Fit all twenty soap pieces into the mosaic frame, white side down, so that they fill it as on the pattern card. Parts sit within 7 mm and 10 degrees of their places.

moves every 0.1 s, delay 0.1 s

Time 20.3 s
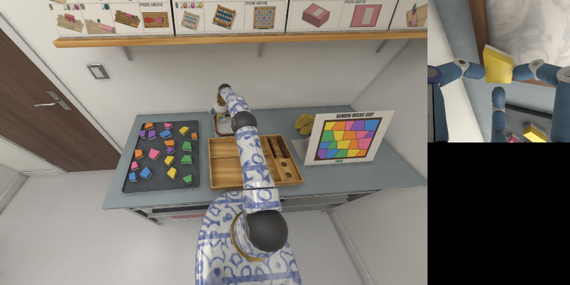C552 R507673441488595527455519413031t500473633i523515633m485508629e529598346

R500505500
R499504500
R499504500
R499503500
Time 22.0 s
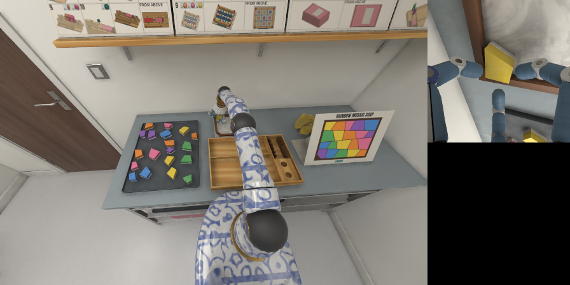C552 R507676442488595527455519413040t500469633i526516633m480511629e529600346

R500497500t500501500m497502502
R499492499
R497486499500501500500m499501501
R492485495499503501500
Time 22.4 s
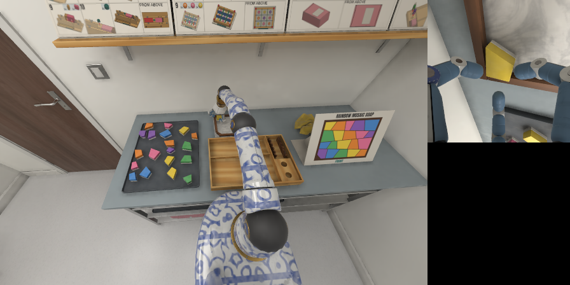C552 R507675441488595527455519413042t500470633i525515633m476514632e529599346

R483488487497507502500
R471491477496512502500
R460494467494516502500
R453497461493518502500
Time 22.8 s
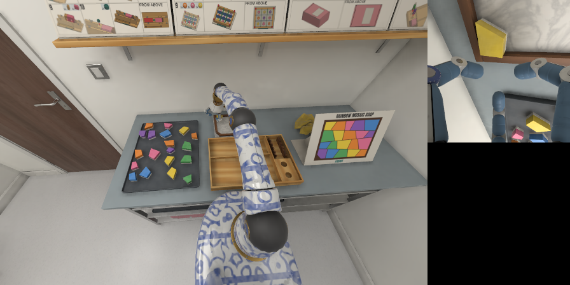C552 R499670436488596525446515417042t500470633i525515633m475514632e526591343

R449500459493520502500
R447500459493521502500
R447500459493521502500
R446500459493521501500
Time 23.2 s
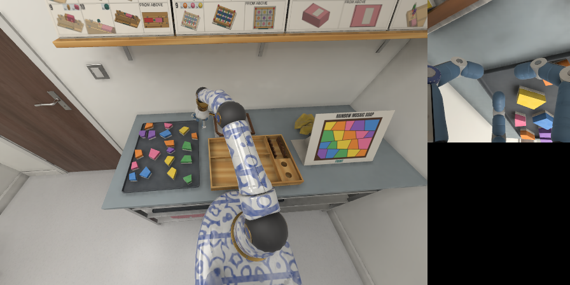C552 R478669419492598519423506436042t500470633i525515633m475514632e513580336

R445500460493521501500
R446499460493521501500
R448499459493521500500
R447500457493521500500
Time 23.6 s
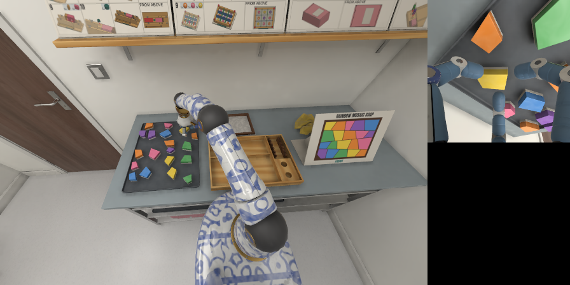C552 R455669401495599512407500463042t500470633i525515633m475514633e499578329

R447503458494521500500
R449505460495521500500
R453506464495519499500
R461507471496515499500
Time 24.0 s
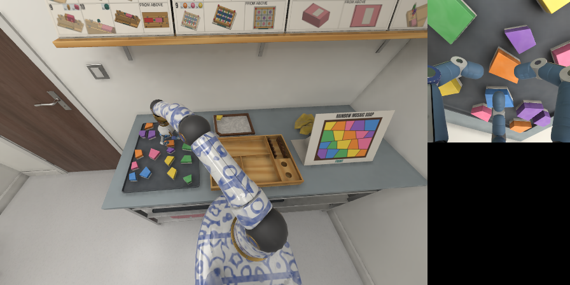C552 R433670383498600505400498494042t500470633i525515633m475514633e485583322

R473506480497511499500
R484504488498507500500
R493502495
hold
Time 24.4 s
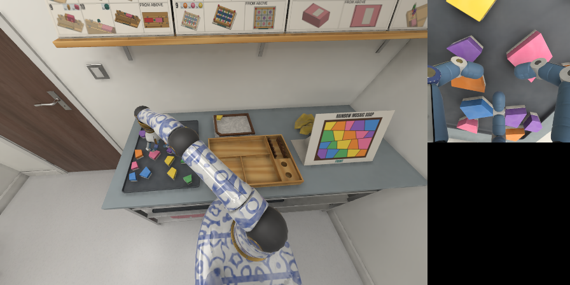C552 R420673373500600500401500512042t500470633i525515633m475514633e477591318

hold
hold
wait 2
R501499501
hold
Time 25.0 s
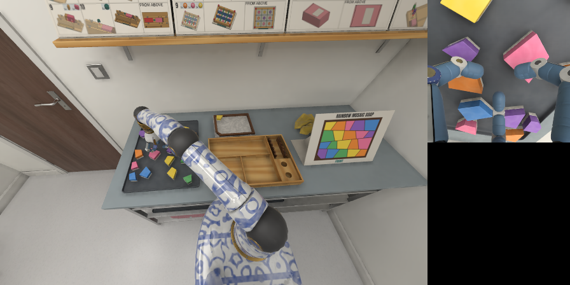C552 R420673373500600500401500512042t500470633i525515633m475514633e477591318

hold
hold
B500502500
B500508500
B500517500
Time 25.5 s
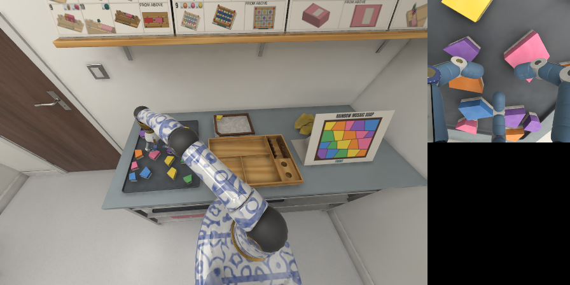C552 R420673373500600500401500512042t500470633i525515633m475514633e477591318

B500527500
B500534500
B500539500
B500541500
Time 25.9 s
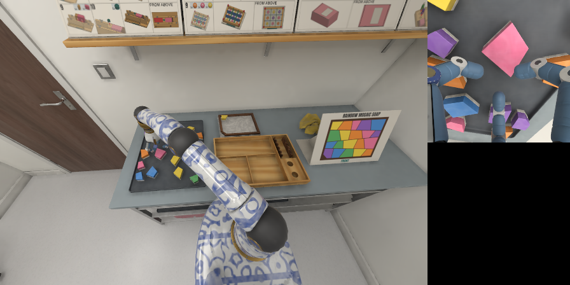C552 R420673373500600500401500512042t500470633i525515633m475514633e477591318

B500540499
B500537499
B500531500
B500522500
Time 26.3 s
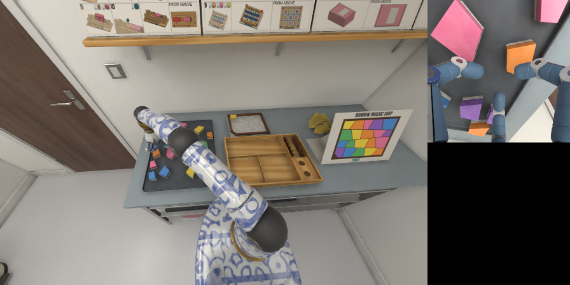C552 R420673373500600500401500512042t500470633i525515633m475514633e477591318

B500512500
hold
hold
hold
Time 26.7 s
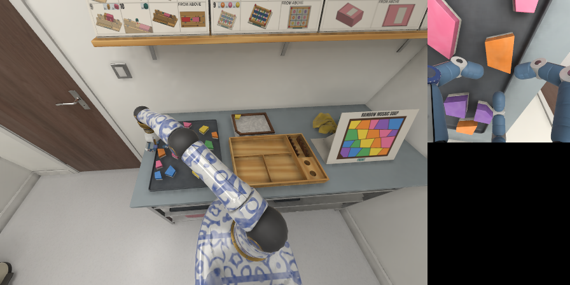C552 R420673373500600500401500512042t500470633i525515633m475514633e477591318

hold
R500504499t500496502i505502503m495503503
R500508499t500494504i506503504m494503504
R499511498m495503504
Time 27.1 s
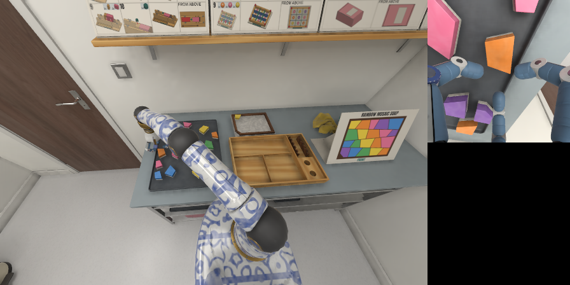C552 R420673373500600500401500512044t500470633i526515633m474515633e477591318

R499512498500499500500
R499513499
R500514500
R501509500
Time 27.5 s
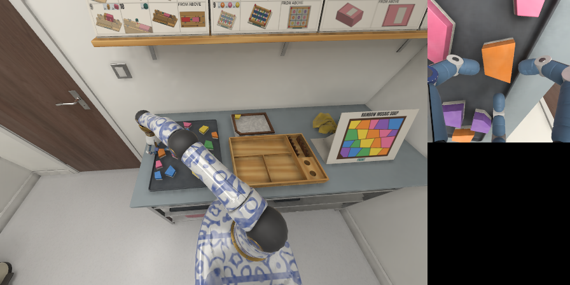C552 R419679373500600500401500511055t500465637i531518637m469518637e477594319

R501503500
hold
hold
Rt500506496i495497496m505497496
Rt500512496i490494496m509494496
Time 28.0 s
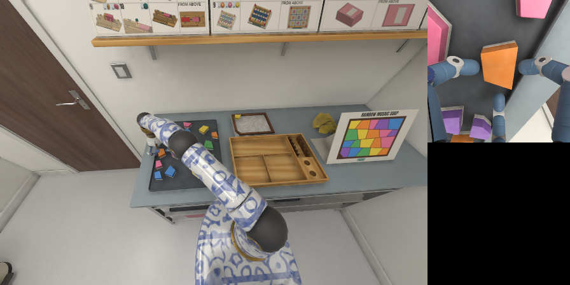C552 R420681372500600500401500511055t500465637i531518637m469518637e476595319

Rt500506498i497498499m502499499
Rt500499500i499499500m501500500
Rt500500499i496497498m502499499
Rt500503498i493495497m507496497
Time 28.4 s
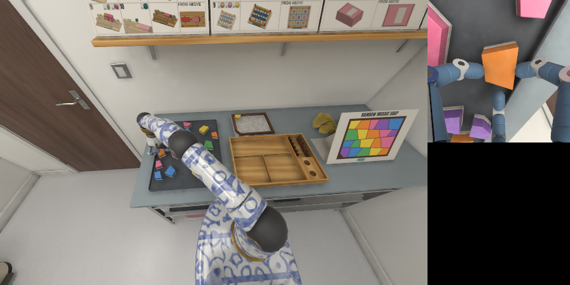C552 R420681373500600500401500511044t500471634i526516634m474515635e476595319

hold
Rt500511495i489493494m510494494
hold
Rt500511495i491491494
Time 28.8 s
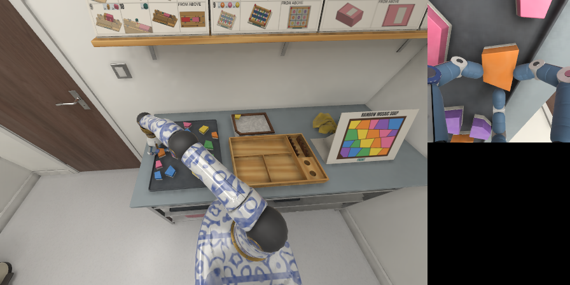C552 R420681372500600500401500511036t500471634i522516633m481511631e476595319

Ri492489494m503499498
R500496500t500507497i495490496m501501500
R500491500i495489496
R500484500
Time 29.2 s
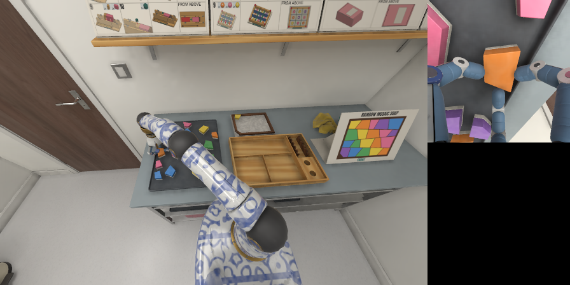C552 R420681372500600500401500511034t500472634i522517633m483509630e477595319

R501476500t500508496
R504473502500499500500
R510476506501497500500
R521482512501493499500
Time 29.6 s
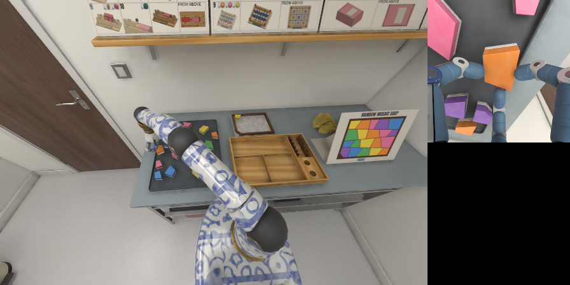C552 R420672373500600500401500510034t500472634i523517634m483510630e478590318

R534486519502489499500i494489495m501499500
R545491526503485500500
R553494531503482499500t500509495i493488494m502498499
R557496534504481498500t500510495i492487493m503498498
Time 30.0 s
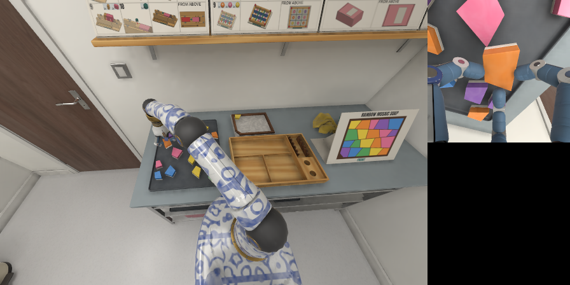C552 R433666381500600503400500495034t500472634i523516634m484510630e486580320

R557499535504481498500
R558501535504481498500m502500498
R559501536504481498500m502500499
R560501536504481498500
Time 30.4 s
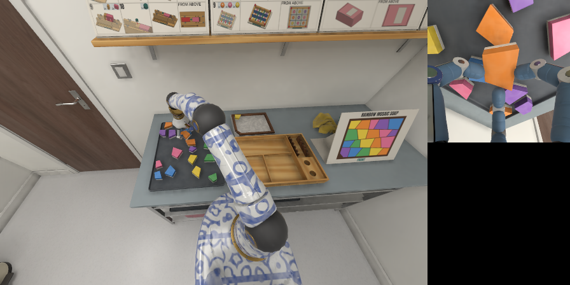C552 R458665396500600509406503467034t500472634i524516634m484509629e499574326

R560501535504481497500
R560501534504481497500
R560500534504481497500i492486493
R560500535505481497500
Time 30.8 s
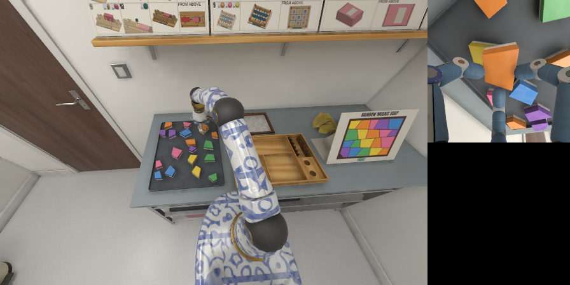C552 R484666411500599514419509442034t500472634i524516634m485509629e514573333

R560501537505481496500
R559502538504481496500
R558505537504481496500
R556504535505482495500
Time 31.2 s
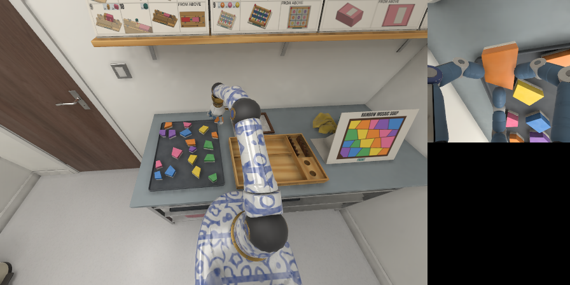C552 R509666428500598520440516422034t500472634i525515634m485509629e528580340

R551502532504484495500m500501500
R541500526504487496500
R529500518503491498500
R517499510502495499500i490488493m501498499
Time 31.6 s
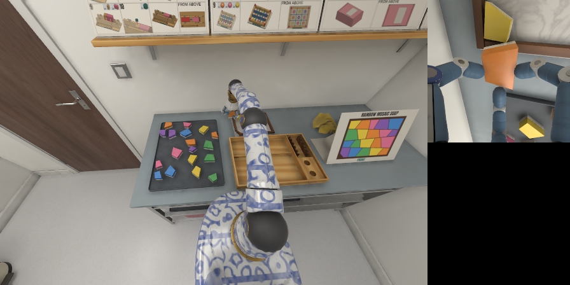C552 R531668441500597525461523411034t500472634i525515634m485510629e538595345

R507500504501498499500
R501500501i490487493m501499499
hold
hold
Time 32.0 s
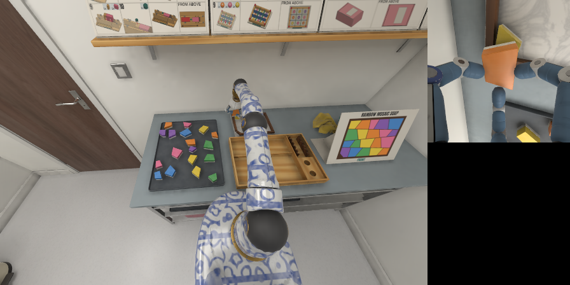C552 R536668444500596526466525409034t500472634i525515634m485509629e539600346

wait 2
R499499500
hold
R499500499m501501500
hold
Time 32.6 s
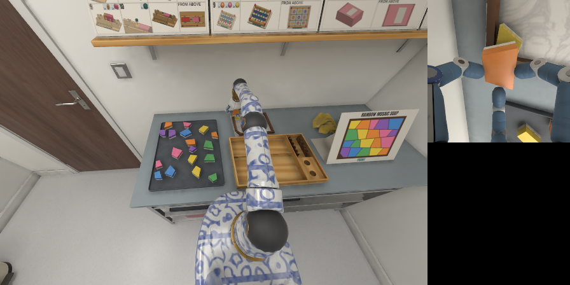C552 R535667444500596527466525409034t500472634i525515634m485509629e539600346

hold
B500499500
B500492500
B500479500
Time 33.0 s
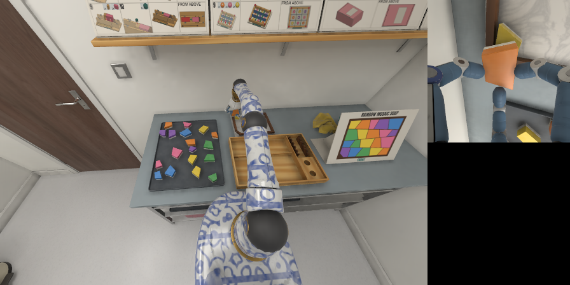C552 R535667444500596527466525409034t500472634i525515634m485509629e539599346

B500468500
B500466500
B500473500
B500486500
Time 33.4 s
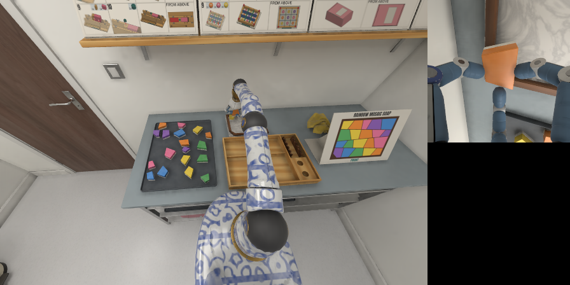C552 R535668444500596527466525409034t500472634i525515634m485509629e539599346

hold
hold
hold
hold
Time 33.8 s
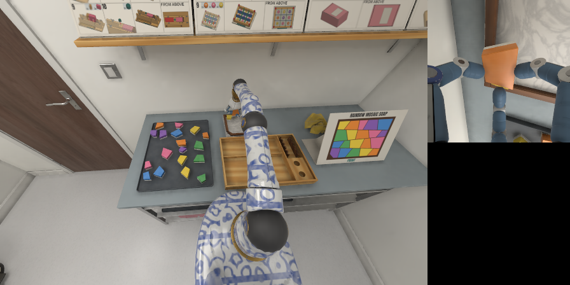C552 R535667444500596527466525409034t500472634i525515634m485509629e540599346

hold
hold
R501500499500502501500i491487493m502501499
R502502499500505503500
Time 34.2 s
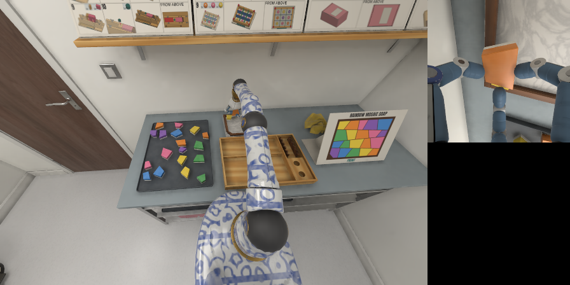C552 R535668444500596527466525409034t500472634i525515634m485509629e539599346

R503504498501507504500
R504505498501508505500
R504504498500508504500
R502505499500505502500
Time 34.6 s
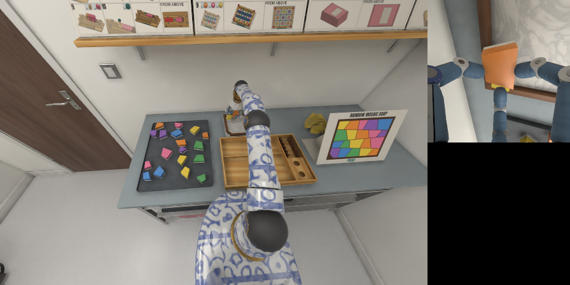C552 R536669443498596528456524413034t500472634i526515634m486510629e542596346

R500505500
R499504501
R498504501
R498504502
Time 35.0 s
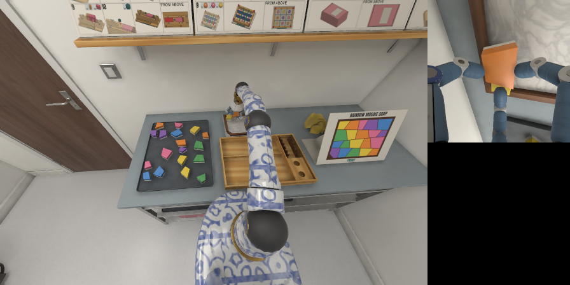C552 R537671443497596528452523415034t500472634i526515634m486510629e542597346

R498503502
R498504501
R499505500
R500505500
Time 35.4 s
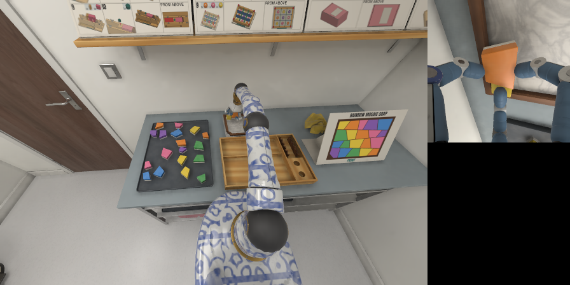C552 R536673444497596528452523415034t500472634i526515634m486510629e541600346

R500505501500499500500
R498504501
R497504501i489488493m501500500
hold
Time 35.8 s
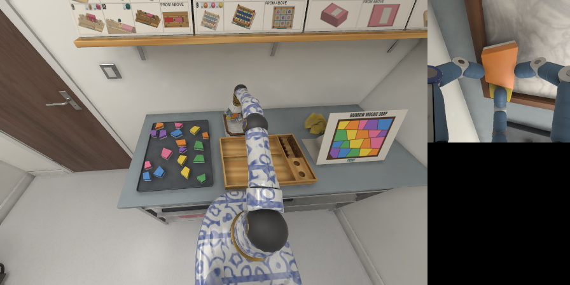C552 R535675444497596527453523415034t500472634i526515634m486510629e541602347

hold
hold
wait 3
R501499500
hold
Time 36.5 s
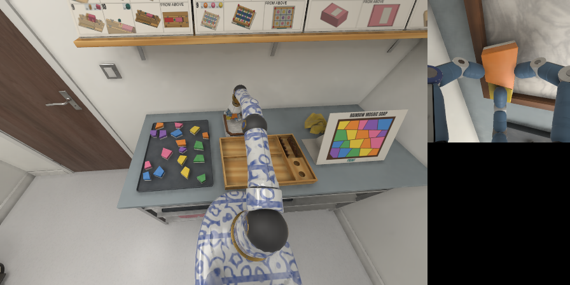C552 R535676444497596528453523415034t500472634i526515634m486511629e540603347

hold
hold
R500500500t500505497i494494497m500499500
Rt500501500i499500500m501500500
Rt500499500i501500500m499501500
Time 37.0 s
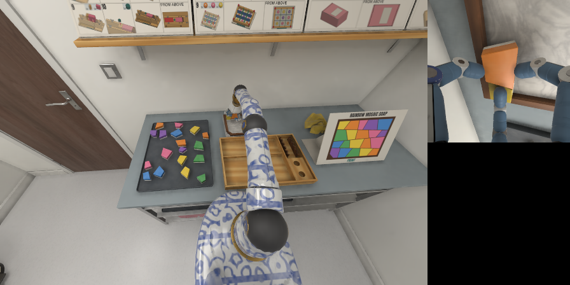C552 R535676444497596528453523415034t500472634i525515634m486510629e540603347

Rt500498500i502501500m498501500
Rt500497500i503501500m497502500
Rt500496500i504502501m494503501
Rt500496500i504502502m489505503
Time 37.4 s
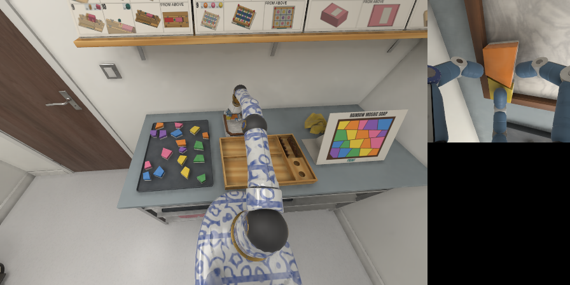C552 R535676444497596528453523415039t500470634i528516634m484512629e540603347

Ri501500500m490504504
Rt500499500m492503503
Rm496501502
R500500501
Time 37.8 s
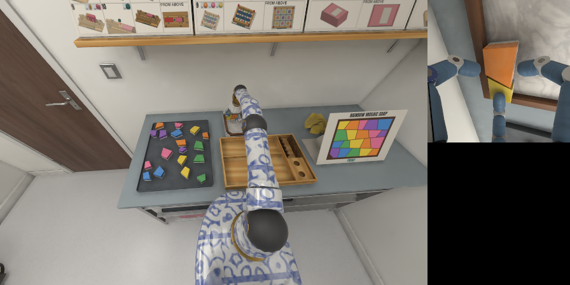C552 R535676444497596528453523415050t500466634i529517635m473516633e540603347

Rm499500501
R499500502
R499499502
R499495501
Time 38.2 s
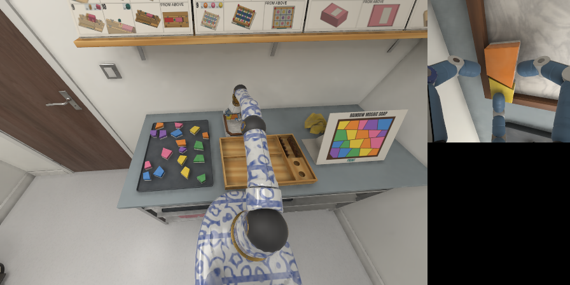C552 R535676445497596527453523415050t500467634i529517635m472516634e540605347

R499487497m499500500
R494483491
R486487485499500500500
R474492479498501500500
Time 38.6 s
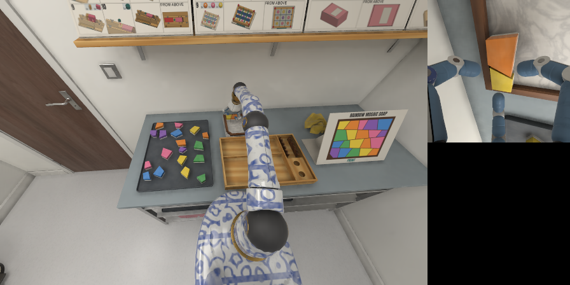C552 R533671443497596528453523415050t500467634i529517635m471516634e540598346

R462495473497502500500
R453497467497502501500
R450498463496502501500
R450498461496502500500
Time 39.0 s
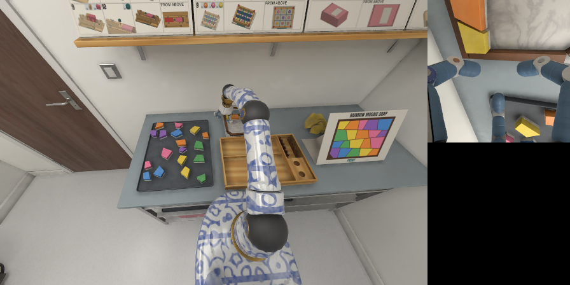C552 R516669430497597525450520416051t500467634i529517635m471516634e535582341

R449497461496502500500
R447497461496502500500
R447499461495502500500
R447500461495502500500
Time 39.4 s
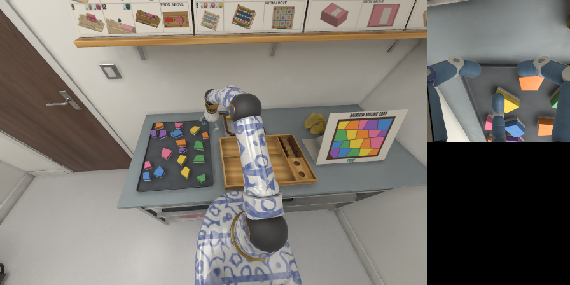C552 R494668413498598520448516416051t500467634i529517635m471516634e524571334

R448500461496502500500
R449499460496502500500
R450499461496502500500
R449500461496502501500
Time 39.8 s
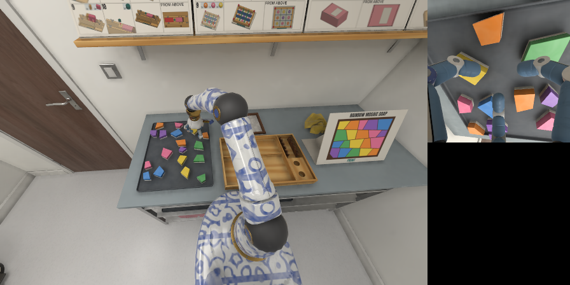C552 R472668396499599515445512417051t500467634i529517635m471516634e513567328

R448500462496502501500
R447500462496502500500
R447500461496502500500e468505485
R447500460497502500500e469506484
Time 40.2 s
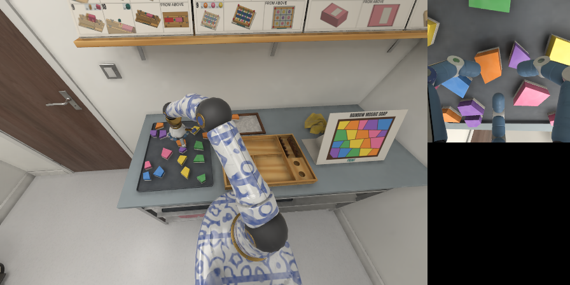C552 R449669379499600509442507419051t500467634i529517635m471516634e501567323

R446500460497502500500e470510485
R447502461496502500500
R447504462496502500500
R449506465497502500500
